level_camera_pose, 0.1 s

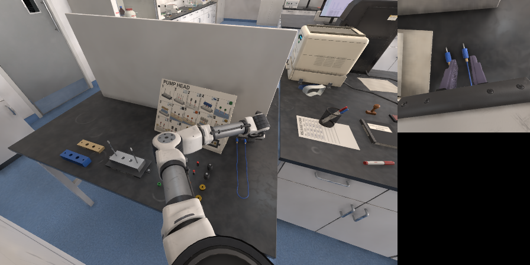R 249 601 579, 7 87 49, 99 0 -15, 26. Base. Head 20 44. Camera 659, 0 69 72, 100 0 0
R562650395507587549599500485026 B500500500 E500500

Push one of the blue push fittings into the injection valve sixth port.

R563652395
